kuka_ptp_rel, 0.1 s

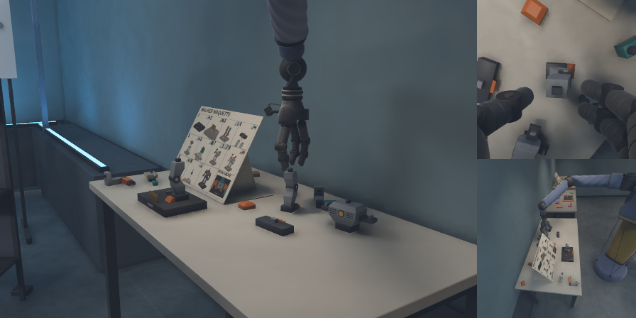R joints 90 66 -110 73 -71 5 121, 739 -746 152, 0 0 -100, 92 -39 0, 55, tips 0 -39 176, 15 38 178, -15 38 178. Torso joints 857. Base. Camera -555 -810 437, 96 16 -21, 17 -99 0

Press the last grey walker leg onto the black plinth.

PTP_REL {A1 -0.92, A2 -0.15, A3 0.08, A4 -0.34, A5 0.99, A6 0.01, A7 -0.32}
